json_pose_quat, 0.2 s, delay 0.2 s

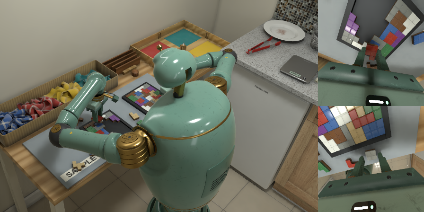R 350 -271 47, -1 0 -100, -9 -100 0, 40. L 496 72 69, 0 0 -100, -32 95 0, 31. Base. Camera -439 812 1215, 46 -59 -67, -73 -67 9
{"right": {"position": [0.350, -0.271, 0.047], "rotation": [0.002, -0.999, 0.043, 0.003], "gripper": 0.040}, "left": {"position": [0.496, 0.072, 0.069], "rotation": [0.001, -0.165, 0.986, -0.002], "gripper": 0.031}, "base": [0.000, 0.000, 0.000]}

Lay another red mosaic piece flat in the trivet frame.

{"left": {"position": [0.482, 0.034, 0.065], "rotation": [-0.001, -0.031, 1.000, -0.002], "gripper": 0.028}}
